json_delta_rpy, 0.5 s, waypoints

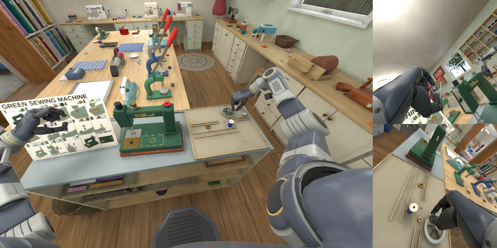R 587 -410 112, 0 0 -100, 34 94 0, 0, tips 15 39 124, 16 54 125, 7 45 63, -10 43 56, -22 41 51. L 515 363 273, 46 -79 -41, -23 34 -91, 12, tips 17 -28 106, 17 -66 108, 6 -43 74, -10 -40 66, -21 -39 59. Base. Head -11 50. Camera 110 -15 624, 63 -13 -77, -20 -98 0

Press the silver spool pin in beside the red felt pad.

{"right": {"position": {"x": 0.0, "y": 0.0, "z": 20.0}, "thumb": {"thumb_x": 2.0, "thumb_y": 14.0, "thumb_z": -5.1}, "index": {"index_x": 2.6, "index_y": -14.2, "index_z": -6.0}, "middle": {"middle_x": 0.0, "middle_y": -0.1, "middle_z": -0.2}, "ring": {"ring_x": -0.3, "ring_y": -0.5, "ring_z": 0.1}, "little": {"little_x": 0.4, "little_y": 0.0, "little_z": 0.0}}, "left": {"position": {"x": -0.2, "y": 0.0, "z": -0.2}, "thumb": {"thumb_x": -0.4, "thumb_y": 0.1, "thumb_z": 0.0}, "index": {"index_x": 0.0, "index_y": 0.1, "index_z": -0.1}, "middle": {"middle_x": 0.0, "middle_y": -0.5, "middle_z": -0.7}, "ring": {"ring_x": 0.0, "ring_y": 0.0, "ring_z": 0.1}, "little": {"little_x": 0.2, "little_y": 0.0, "little_z": -0.6}}, "base": {"forward": 0.0, "left": -0.1, "turn_left": 0.0}}
